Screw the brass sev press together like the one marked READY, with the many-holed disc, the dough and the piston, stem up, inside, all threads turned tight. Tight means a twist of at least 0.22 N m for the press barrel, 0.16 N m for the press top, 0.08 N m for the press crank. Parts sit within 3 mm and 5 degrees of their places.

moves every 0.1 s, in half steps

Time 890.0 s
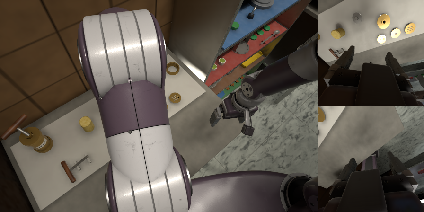C563 R566661319500600500599500515094e579541291 L479651337500600500599500515094e491545288

R501498497 L501498497
R501494497 L501492497
R502480499e500482500 L502480499e500482500
R502464499e501466502 L502462499e501466502
R501450497e502454499 L502450499e500454500
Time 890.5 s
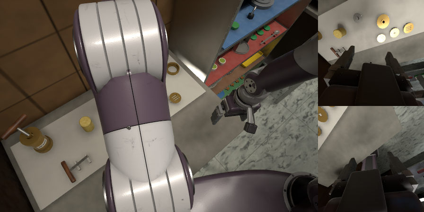C563 R566656319500600500599500515094e580537290 L479646337500600500599500515094e491542288

R501448497e502452496 L501448497e501454497
R501450497e501454497 L501450497e501454497
R502454499e500456500 L501454497e500458500
R502464499e497462507 L502464499e500462504
R502480499e495476510 L502478499e498474508
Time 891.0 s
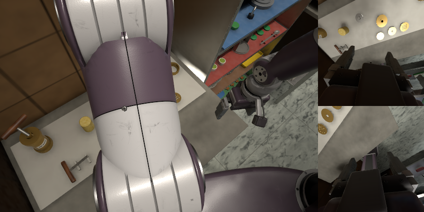C563 R567645319500600500599500515094e580525290 L479635337500600500599500515094e491530288

hold
R501498497
hold
hold
R523498502 L523506500
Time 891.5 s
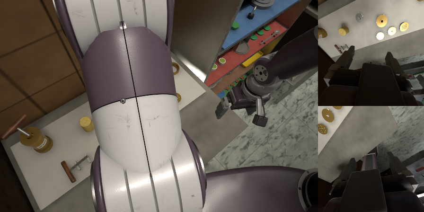C563 R566644319500600500599500515094e579524291 L479635337500600500599500515094e491529288

R549498510500502500500 L551518506
R585496520500504500500 L586530512
R616496527500506500500 L606536519
R632496531502506499500 L596532513
R637496530 L565520506
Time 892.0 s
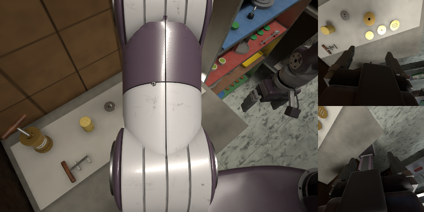C563 R592644325499600500599501511094e592524294 L500643341499600499599501515094e501533294

R634496529501502497500 L531508500
R631494529
R627492529500498496500
R619492527500494496500
R594496519501494497500
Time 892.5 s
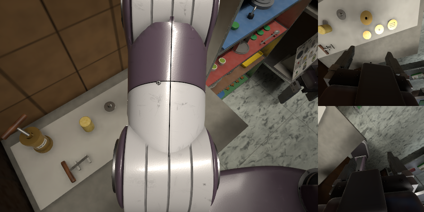C563 R624643334499600499599501513094e611527297 L503643341500600500599500515094e503534295

R564498512502496496500
R531496504 L499498498
R509496499
hold
hold
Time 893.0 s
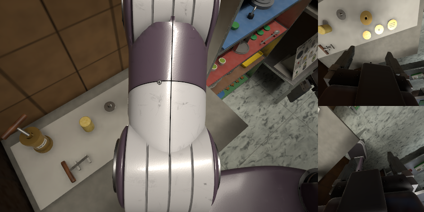C563 R630643335500600500599500514094e615528298 L503643341500600500599500515094e503534295

hold
hold
hold
R498496497 L500498496
hold
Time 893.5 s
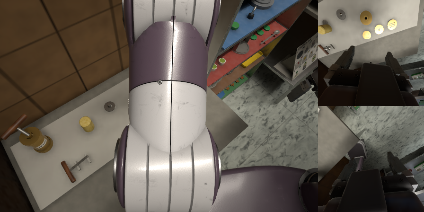C563 R630643335500600500599500514094e615528298 L503643341500600500599500515094e503534295

L498498497
hold
hold
B500500502
B501500509
B501501520
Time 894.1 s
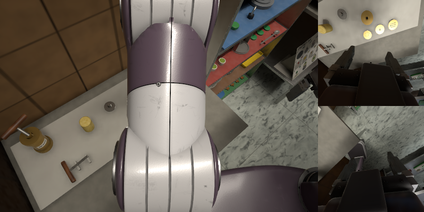C563 R629643336500600500599500516094e614528298 L501643340500600500599500516094e502534294

B502501531
B502502542
B503502551
B503502560
B504502567
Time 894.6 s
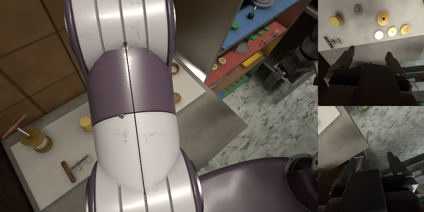C563 R608643349500600500594500533094e602528308 L482643331500600500594500533094e492534287

B504503574
B505503577
L498498497 B505503581
B505503583
B504504584
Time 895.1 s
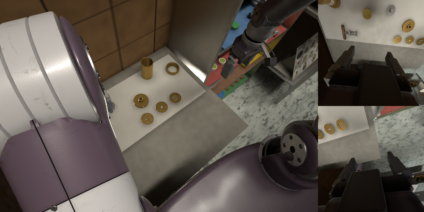C563 R570643362500600500581500558094e576528321 L454643309500600500581500559094e477534270

B504504582
B505503580
B505503576
B504503570
B503503564
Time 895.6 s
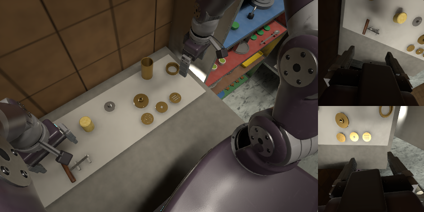C563 R535643364500600500564500577094e549528326 L436643283500600500564500577094e468534249

B503502554
B503501546
B502501536
B501501526
B501501514
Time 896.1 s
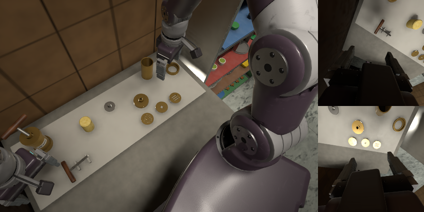C563 R513643361500600500551500586094e533528326 L429643265500600500551500586094e465534237

hold
hold
hold
R505508511500516500500
R510520527500538500490
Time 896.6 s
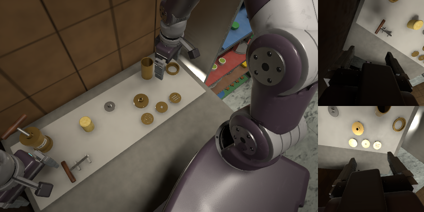C563 R513644362500600500557500582094e532528326 L429643265500600500550500586094e465534236

R517538550500566500500
R524554568500588500500
R528562579500602500500
R529562581503604501500
R529562581503604501500
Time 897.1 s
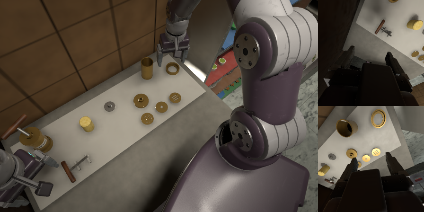C563 R519659381500600499599500514084e533542342 L429643265500600500550500586094e465534236

R529564581502602499500
R529564581502602499500
R528562579503600501500
R525564574503592501500
R521562564504578500500
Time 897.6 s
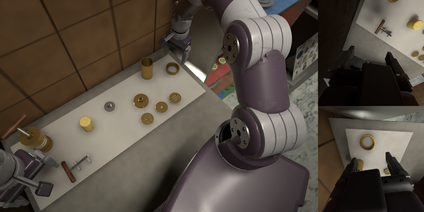C563 R526676402500600498575499433084e537564356 L429643265500600500550500586094e465533236

R514556541504550500500
R506548517503524501500
R502526503
R501508497
hold
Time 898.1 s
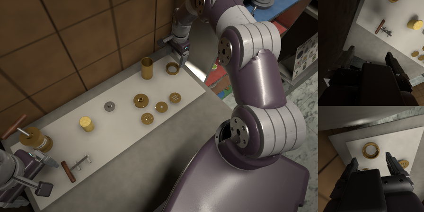C563 R527685406500600499562500422084e538576360 L429643265500600500550500586094e465533236

R501498497502500499500
hold
hold
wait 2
R500496496
R498494497
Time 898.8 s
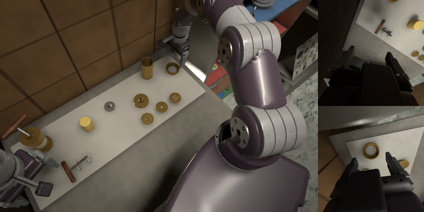C563 R527685406500600500562500422084e538576360 L429643265500600500550500586094e465534236

hold
hold
hold
R499524494
R496550490
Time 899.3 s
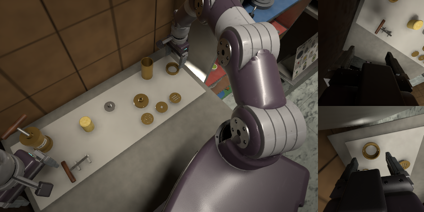C563 R527688405500600500562500422084e538577360 L429643265500600500550500586094e465534236

R497568492
R500566496
R501552494
R500532496
R501514497
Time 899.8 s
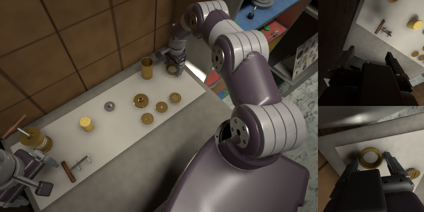C563 R526701405500600499562499422084e537591360 L429643265500600500550500586094e465533236

hold
hold
R501496497500500500472
R502498499
hold
hold
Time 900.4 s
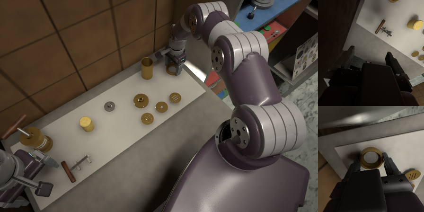C563 R526701405500600499562499422067e537591360 L429643265500600500550500586094e465534236

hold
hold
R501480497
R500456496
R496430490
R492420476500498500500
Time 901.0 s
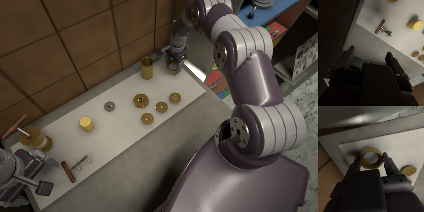C563 R526694404500600500562500422067e537583360 L429643265500600500550500586094e465534236

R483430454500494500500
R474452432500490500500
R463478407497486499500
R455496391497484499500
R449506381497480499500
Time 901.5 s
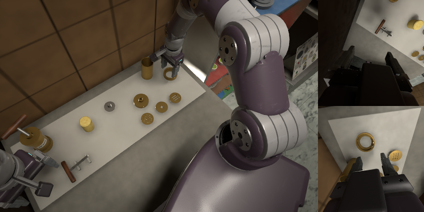C563 R519684386500600501569500428056e530566353 L429643265500600500550500586094e465534236

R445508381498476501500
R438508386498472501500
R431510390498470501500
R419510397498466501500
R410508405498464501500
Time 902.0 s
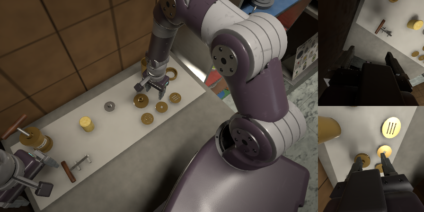C563 R504687361500600501583500445056e514563341 L429643265500600500550500586094e465534236

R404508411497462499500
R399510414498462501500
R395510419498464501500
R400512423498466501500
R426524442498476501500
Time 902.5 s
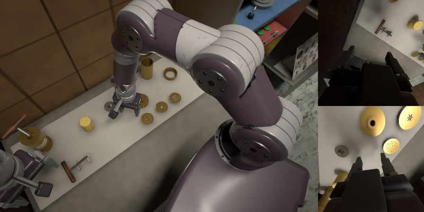C563 R476690337501600500597499477056e495567324 L428643265500600500550500586094e465533236

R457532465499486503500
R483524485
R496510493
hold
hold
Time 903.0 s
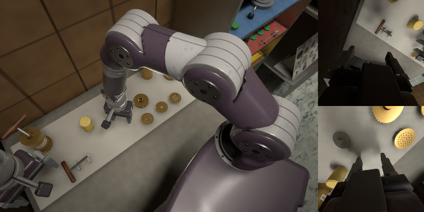C563 R470695333500600500599500483056e491572320 L429643265500600500550500586094e465533236

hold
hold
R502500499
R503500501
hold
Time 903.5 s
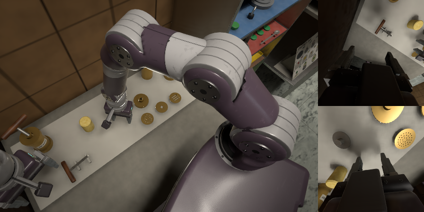C563 R471695333500600500599500483056e492572321 L428643265500600500550500586094e465533236

hold
hold
R504474500
R513450506500500500528
R539448525
R570462544500502500500
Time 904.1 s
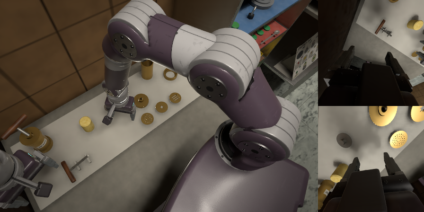C563 R474688335500600500599500483085e495565322 L428643265500600500550500586094e465533236

R594476559500506500500
R605484566499506498500
R605488569501508497500
R601488571501508497500
R594488578502508499500
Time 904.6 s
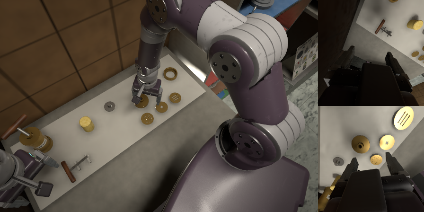C563 R499683352500600499597500478084e512559337 L429643265500600500550500586094e465534236

R585488586502506499500
R574488595
R567488604
R561488608
R556486612502496499500
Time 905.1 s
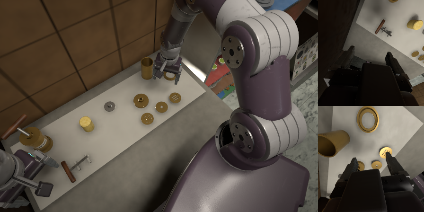C563 R515681375499600499597500475084e529560349 L429643265500600500550500586094e465534236

R550492606502492499500
R543502591502492499500
R529518557
R514530526502498499500
R504524507
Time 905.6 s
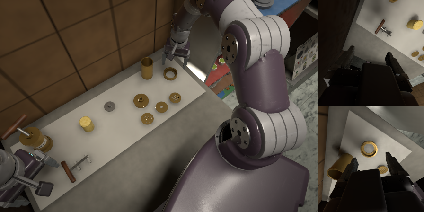C563 R526684397500600499598500479084e536570357 L429643265500600500550500586094e465534236

hold
hold
hold
hold
hold
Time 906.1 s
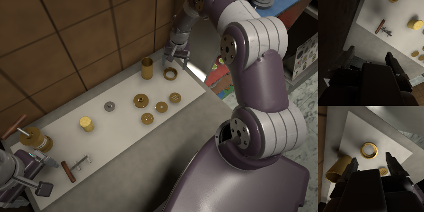C563 R526685397500600500598500480084e536571357 L429643265500600500550500586094e465534236

R493522497
R486546497
R488562496
R495566496
R501554497
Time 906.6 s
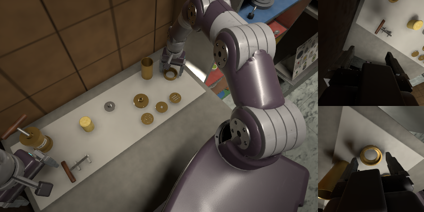C563 R523699397500600499598500480084e534582358 L429643265500600500550500586094e465534236

R501534497
R501514497
hold
hold
R501496497500500500472
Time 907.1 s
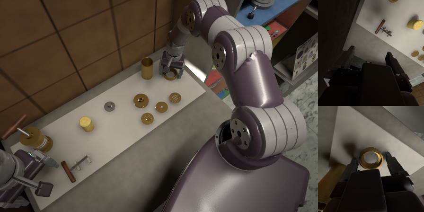C563 R523702397500600500598500480084e534587359 L429643265500600500550500586094e465534236

hold
R502498499
hold
hold
hold
R501480497
